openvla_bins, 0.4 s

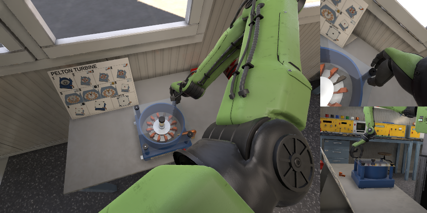R 81 -45 731, 0 54 84, -30 -81 51, 38, tips 15 20 124, 23 73 125, 7 74 125, -10 40 66. Base. Head -37 57. Camera 765, 0 -54 -84

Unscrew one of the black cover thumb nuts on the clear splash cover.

128 128 128 128 128 128 78 128 131 128 128 124 128 128 124 128 128 128 128 128 128 128 128 128
